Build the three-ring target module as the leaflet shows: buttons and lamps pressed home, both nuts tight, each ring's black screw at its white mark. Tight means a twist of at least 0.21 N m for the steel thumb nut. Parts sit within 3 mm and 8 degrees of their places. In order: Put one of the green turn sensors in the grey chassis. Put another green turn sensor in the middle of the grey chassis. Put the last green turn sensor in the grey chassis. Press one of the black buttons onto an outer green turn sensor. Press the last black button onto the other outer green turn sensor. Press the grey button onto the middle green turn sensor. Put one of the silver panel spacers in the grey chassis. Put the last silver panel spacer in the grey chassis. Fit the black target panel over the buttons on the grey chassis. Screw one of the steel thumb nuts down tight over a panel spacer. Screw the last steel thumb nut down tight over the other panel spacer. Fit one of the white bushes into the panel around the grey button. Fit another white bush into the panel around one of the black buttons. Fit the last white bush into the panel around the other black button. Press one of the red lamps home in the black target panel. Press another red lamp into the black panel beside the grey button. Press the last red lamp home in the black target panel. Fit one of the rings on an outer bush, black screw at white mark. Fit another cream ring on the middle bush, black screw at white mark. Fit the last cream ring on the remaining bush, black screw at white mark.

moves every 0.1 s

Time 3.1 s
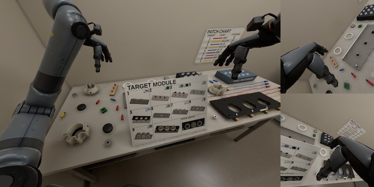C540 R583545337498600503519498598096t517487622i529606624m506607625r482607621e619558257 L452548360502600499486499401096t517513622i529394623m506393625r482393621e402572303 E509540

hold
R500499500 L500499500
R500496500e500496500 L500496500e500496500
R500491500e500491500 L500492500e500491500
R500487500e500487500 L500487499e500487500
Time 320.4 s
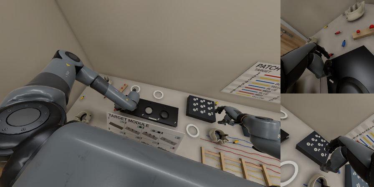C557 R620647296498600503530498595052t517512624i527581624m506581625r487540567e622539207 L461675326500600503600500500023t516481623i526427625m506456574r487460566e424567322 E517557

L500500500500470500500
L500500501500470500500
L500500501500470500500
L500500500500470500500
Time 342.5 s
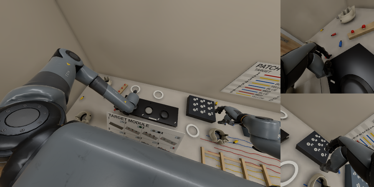C557 R620647296498600503530498595052t517512624i527581624m506581625r487540567e622539207 L460675326500600503599500487023t517481624i526426625m506456575r487460567e424566323 E517557

L500500499500470500500
L500500500500470500500
L500500500500469500500
L500500500500470500500
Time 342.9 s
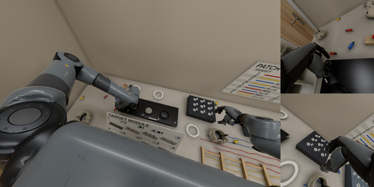C557 R620647296498600503530498595052t517512624i527581624m506581625r487540567e622539207 L460675326499600503596500528023t517481624i526426625m506456575r487460567e423568322 E517557

L500499500500470500500
L500500500500471500500
L501500500500470500500
L500500500500470500500
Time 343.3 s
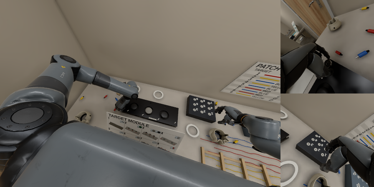C557 R620647296498600503530498595052t517512624i527581624m506581625r487540567e622539207 L461675327497600503569500573023t517481624i526426625m506456575r487460567e420570320 E517557

L500500501500470500500
L499500500500471500500
L499500500500471500500
L500500500500470500500
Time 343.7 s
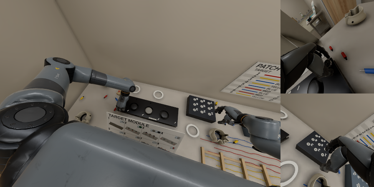C557 R620647296498600503530498595052t517512624i527581624m506581625r487540567e622539207 L460675327496600502530500595023t517481624i526426625m506456575r487460567e415571318 E517557

L500500500500470500500
L500500500500470500500
L499500500500470500500
L499499500500470499500
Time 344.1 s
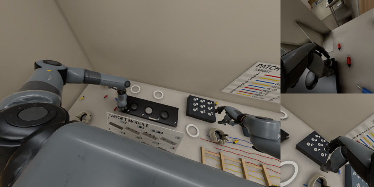C557 R620647296498600503530498595052t517512624i527581624m506581625r487540567e622539207 L460675327495600500483499599023t517481624i526426625m506456575r487460567e408570314 E517557

L500500499501470499500
L500500500501471500500
L499500500500470500500
L500500500500470499500
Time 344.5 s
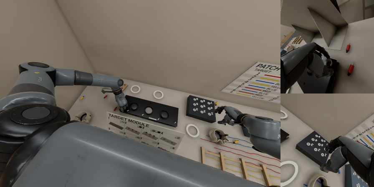C557 R620647296498600503530498595052t517512624i527581624m506581625r487540567e622539207 L460675327495600498441499581023t517481624i526426625m506456575r487460567e401569308 E517557

L500500500500470499500
L499500499501470500500
L499500499501470500500
L500499499500475500500
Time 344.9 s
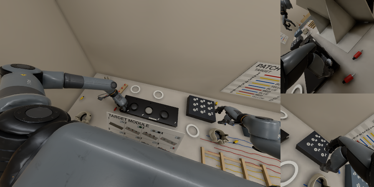C557 R620647296498600503530498595052t517512624i527581624m506581625r487540567e622539207 L460675327496600497411498545023t517481624i526426625m506456575r487460567e393565302 E517557

L500499500500487499500
L500500500
hold
L501500500
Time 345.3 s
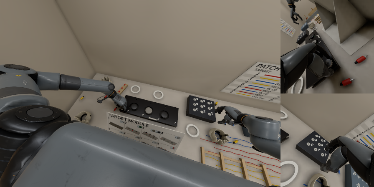C557 R620647296498600503530498595052t517512624i527581624m506581625r487540567e622539207 L459675326497600496406499535023t517481624i526426625m506456575r487460567e392564301 E517557

hold
L500500500
hold
hold
Lt500495500i500504500
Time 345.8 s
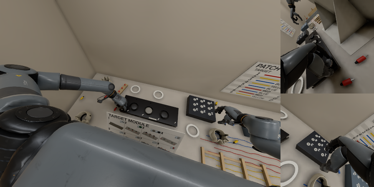C557 R620647296498600503530498595052t517512624i527581624m506581625r487540567e622539207 L460675327497600496406499535023t517481624i526427625m506456575r487460567e392564301 E517557

Li500505500
Lt500495500
Lt500496500i500505500
Lt500496500i500501500
Lt500499500
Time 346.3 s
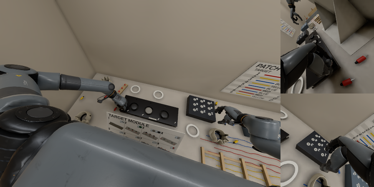C557 R620647296498600503530498595052t517512624i527581624m506581625r487540567e622539207 L460675327497600496406499535016t517475624i526431625m506456575r487460567e392564301 E517557

Lt500497499i500504499r500500499
Lt500493498i499509498m500500497r500500497
hold
Lt500493499m500500497r500500497
Lt501493499i499508498m500500497r500500497
Lm500500497r500500497
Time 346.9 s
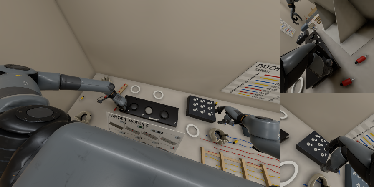C557 R620647296498600503530498595052t517512624i527581624m506581625r487540567e622539207 L460675327497600496406499535014t516475623i525432625m506456571r487460563e392564301 E517557

Lm500500497r500500497
hold
Lm500500497r500499497
hold
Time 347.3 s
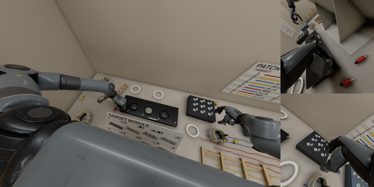C557 R620647296498600503530498595052t517512624i527581624m506581625r487540567e622539207 L460675327497600496406499535014t517475624i525432625m506456567r487459559e392564301 E517557

hold
Lm500500497r500499498
hold
hold
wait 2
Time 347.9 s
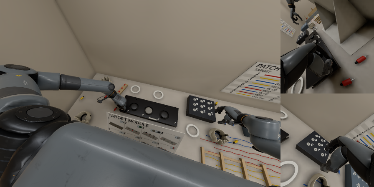C557 R620647296498600503530498595052t517512624i527581624m506581625r487540567e622539207 L460675327497600496406499535014t517474624i525432625m506456564r487458556e392564301 E517557

hold
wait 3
L500500500500505500500
L500500500500518500500
L500500500500528500500
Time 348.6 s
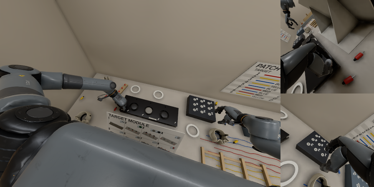C557 R620647296498600503530498595052t517512624i527581624m506581625r487540567e622539207 L460675327497600497411499546014t517474624i525432625m506456564r487458556e393566302 E517557

L500500500500532500500
L500500500500534501500
L500500500500537501500
L500500500499538500500
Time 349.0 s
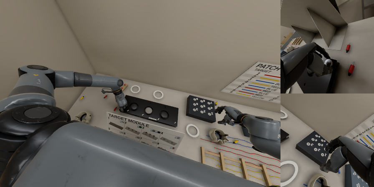C557 R620647296498600503530498595052t517512624i527581624m506581625r487540567e622539207 L460675327496600499453499588014t516474624i525432625m506456564r487458556e400571308 E517557

L499500500499539500500
L499500500500539501500
L499500500500539501500
L500500500500538501500
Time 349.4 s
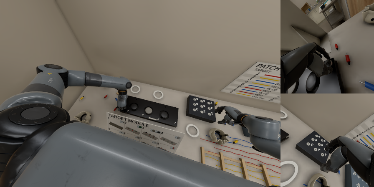C557 R620647296498600503530498595052t517512624i527581624m506581625r487540567e622539207 L460675327496600501511500599014t516474623i525432625m506456564r487458556e409574313 E517557

L500500500500539501500
L500500500500538500500
L500500500500538500500
L500500500500539500500
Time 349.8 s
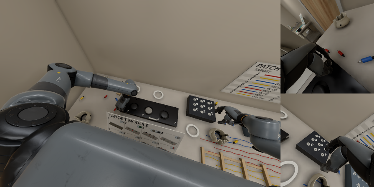C557 R620647296498600503530498595052t517512624i527581624m506581625r487540567e622539207 L461675327497600503565500576014t516474624i525433625m506456564r487458556e416575316 E517557

L500500500500539500500
L500500499500539500500
L499500500500538500500
L499501500500538500500
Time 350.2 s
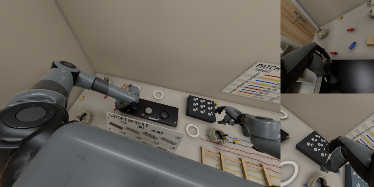C557 R620647296498600503530498595052t517512624i527581624m506581625r487540567e622539207 L461675326499600503597500526014t516475624i525433625m506456564r487458556e418575318 E517557

L500500499500531501500
L500500499500523500500
L499501500500518500500
L500500500500516500500
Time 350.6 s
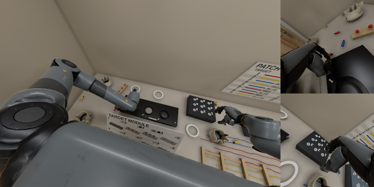C557 R620647296498600503530498595052t517512624i527581624m506581625r487540567e622539207 L461675326500600503600500493014t516475624i525433625m506456564r487458556e418573318 E517557

L500500500500516500500
L500501500500517500500
L500500499500516500500
L499500500500511500500
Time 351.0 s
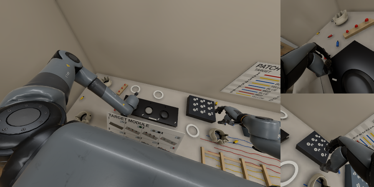C557 R620647296498600503530498595052t517512624i527581624m506581625r487540567e622539207 L461675326501600503594500467014t517475624i525433625m506456564r487458556e423567322 E517557

hold
hold
hold
L499500500500500500500t501495499i500504499
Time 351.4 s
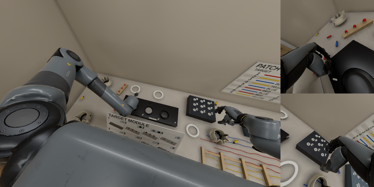C557 R620647296498600503530498595052t517512624i527581624m506581625r487540567e622539207 L461675326501600503594500465014t517475624i525433625m506456564r487458556e424565323 E517557

Lt500499500i500501500
Lt500501500i500499500
Lt500501500i500498500
Lt500502500i500498500
Lt500502500i500497500
Lt500504500i500496500
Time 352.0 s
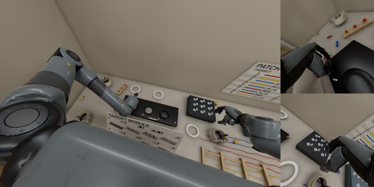C557 R620647296498600503530498595052t517512624i527581624m506581625r487540567e622539207 L461675326501600503594500465019t517478624i526430625m506456564r487458556e424565323 E517557

hold
Lm500500503r500501503
Li500499500m500500506r500501505
Lm500501507r500500506
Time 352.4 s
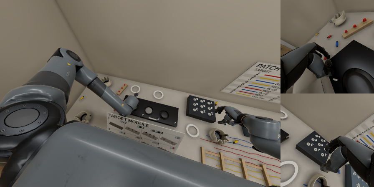C557 R620647296498600503530498595052t517512624i527581624m506581625r487540567e622539207 L461675326501600503594500465023t517481624i526427625m506456568r487459560e424565323 E517557

Lm500500507r500501506
Lm500500505r500501505
Lt500499500
Lm500500502r500500502
hold
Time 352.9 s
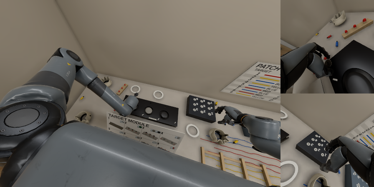C557 R620647296498600503530498595052t517512624i527581624m506581625r487540567e622539207 L461675326501600503594500465023t517481624i526427625m506456574r487460566e424565323 E517557

hold
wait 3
L500500500500495500500
L500500500500483500500
L500500500500474500500
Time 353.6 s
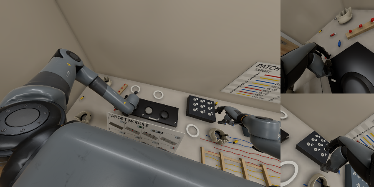C557 R620647296498600503530498595052t517512624i527581624m506581625r487540567e622539207 L461675326501600503598500482022t517480624i526427625m506456575r487460566e424566323 E517557

L500500500500471500500
L500500500500470500500
L501500501500469500500
L500500500500470500500
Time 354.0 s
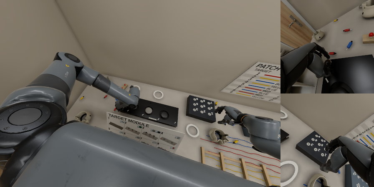C557 R620647296498600503530498595052t517512624i527581624m506581625r487540567e622539207 L461675326499600503596500528022t517480624i526427625m506456575r487460566e423568322 E517557

L500500500500470500500
L499500500500470501500
L499500500500470500500
L500500500500470500500
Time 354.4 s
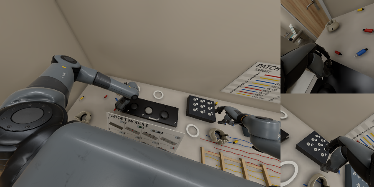C557 R620647296498600503530498595052t517512624i527581624m506581625r487540567e622539207 L461675326497600503573500568022t517480624i526427625m506456575r487460566e421570320 E517557

L500500500500470500500
L499500500500470500500
L499500501500470500500
L500500500500470500500
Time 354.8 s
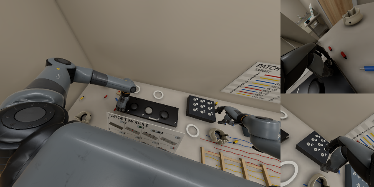C557 R620647296498600503530498595052t517512624i527581624m506581625r487540567e622539207 L460675327495600502535500594022t517480624i526427625m506456575r487460566e416571318 E517557

L500499500500471500500
L499500500500471500500
L500500501501470499500
L500500500501470499500
